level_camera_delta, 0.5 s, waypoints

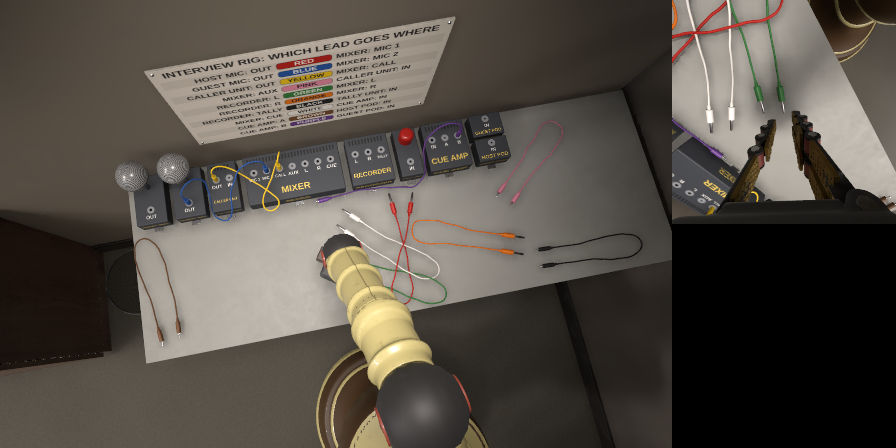R -14 1205 143, -7 100 2, -40 -1 -92, 26. Base. Camera 1294, -1 98 21, 100 1 0

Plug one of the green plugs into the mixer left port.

R500500500501487500500 B500500500
